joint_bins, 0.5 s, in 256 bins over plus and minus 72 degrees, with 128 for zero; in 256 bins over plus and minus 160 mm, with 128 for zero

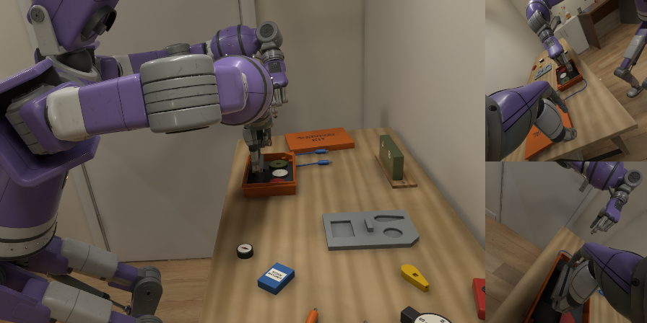R joints 141 46 -114 115 103 -38 -12, 474 -50 56, 0 0 -100, 28 96 0, 48, tips 15 5 125, 15 91 126, 6 45 63, -10 43 56. L joints 116 40 -71 65 114 -90 -73, 585 190 92, 0 0 -100, 15 99 0, 22, tips 16 -21 125, 15 -72 126, 7 -43 74, -10 -40 66. Torso joints 302. Base. Camera 307 -918 451, 14 90 -41, 97 -20 -11

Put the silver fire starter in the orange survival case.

124 127 127 127 125 131 128 86 128 128 128 128 128 128 128 128 128 128 128 128 128 128 128 128 128 128 128 57 128 128 128 128 128 128 128 128 128 128 128 128 128 128 128 128
